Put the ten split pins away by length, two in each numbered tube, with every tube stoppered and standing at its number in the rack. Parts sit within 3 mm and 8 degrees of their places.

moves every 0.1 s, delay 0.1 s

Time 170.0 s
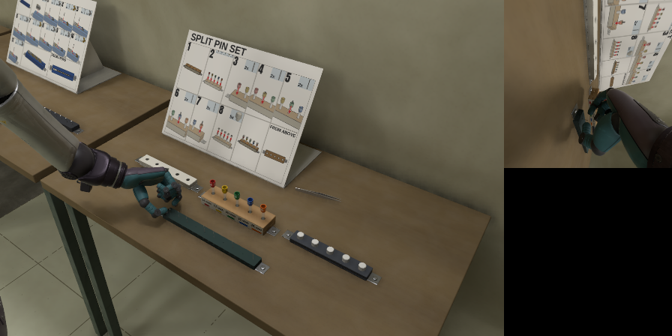C538 R452676437563564455558500581007t518531607i518564608m507543574r490540566l478539559e388561400

R500500499
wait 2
R499498499
R498497499
hold
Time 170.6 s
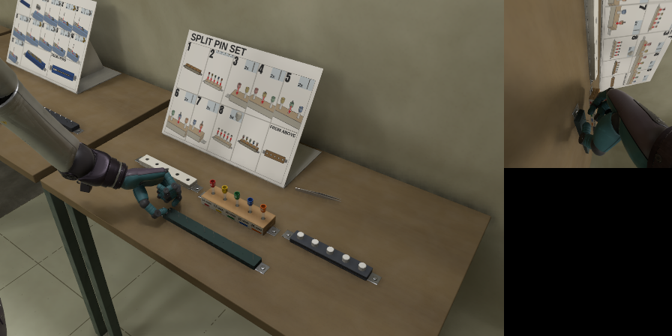C538 R452676438562564455558500581007t518531607i518564608m507543574r490540566l478539559e388561401

hold
hold
hold
R501499499
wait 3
R500500498
hold
hold
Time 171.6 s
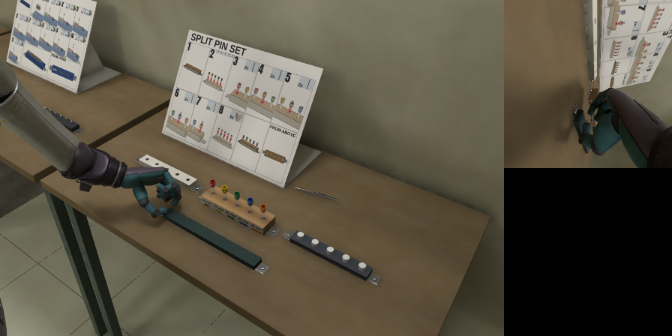C538 R452676438562564455558500581007t518531607i518564608m507543574r490540566l478539559e388561400

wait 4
R499498499
R499498500
hold
hold
hold
